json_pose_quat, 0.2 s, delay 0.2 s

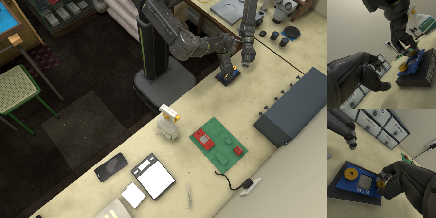R 487 1 864, -1 0 -100, 95 -31 -1, 13, tips 5 25 103, 21 47 104, 3 55 105, -9 36 47, -19 35 43. L 515 115 879, 49 -51 -71, -49 51 -71, 38, tips 13 -14 105, 20 -65 105, 5 -64 105, -8 -34 55, -18 -33 50. Base. Camera 783 -713 1903, -32 29 -90, 67 75 0
{"right": {"position": [0.487, 0.001, 0.864], "rotation": [0.003, -0.809, -0.588, 0.001], "gripper": 0.013, "thumb": [0.005, 0.025, 0.103], "index": [0.021, 0.047, 0.104], "middle": [0.003, 0.055, 0.105], "ring": [-0.009, 0.036, 0.047], "little": [-0.019, 0.035, 0.043]}, "left": {"position": [0.515, 0.115, 0.879], "rotation": [0.143, -0.347, 0.856, -0.355], "gripper": 0.038, "thumb": [0.013, -0.014, 0.105], "index": [0.020, -0.065, 0.105], "middle": [0.005, -0.064, 0.105], "ring": [-0.008, -0.034, 0.055], "little": [-0.018, -0.033, 0.050]}, "base": [0.000, 0.000, 0.000]}

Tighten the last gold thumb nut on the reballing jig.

{"right": {"position": [0.488, -0.001, 0.864], "rotation": [0.002, -0.825, -0.564, 0.002], "gripper": 0.000, "thumb": [0.022, 0.054, 0.089], "index": [0.017, 0.034, 0.098], "middle": [0.004, 0.038, 0.097], "ring": [-0.009, 0.035, 0.047], "little": [-0.018, 0.036, 0.043]}, "left": {"position": [0.516, 0.115, 0.879], "rotation": [0.143, -0.347, 0.857, -0.354], "thumb": [0.014, -0.014, 0.105], "index": [0.019, -0.064, 0.105], "little": [-0.018, -0.033, 0.049]}}
